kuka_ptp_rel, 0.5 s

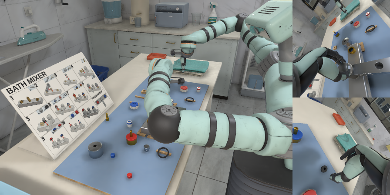R joints 133 83 -116 110 -137 111 -95, 541 -371 111, 0 0 -100, 31 -95 0, 33, tips 12 8 104, 12 70 106, 5 37 62. L joints 104 52 -69 102 107 -69 35, 545 -2 114, 0 0 -100, -51 86 0, 26, tips 14 -21 104, 20 -58 105, 6 -60 105. Torso joints 131. Base. Camera 264 759 587, 36 -79 -50, -92 -40 -3

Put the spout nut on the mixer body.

R: PTP_REL {A1 -0.04, A2 -0.01, A3 0.00, A4 -0.05, A5 0.02, A6 -0.05, A7 -0.01}
R: GRIP(32.8)
L: PTP_REL {A1 -4.68, A2 -6.61, A3 8.02, A4 -15.09, A5 25.05, A6 -14.32, A7 -41.86}
L: GRIP(11.0)
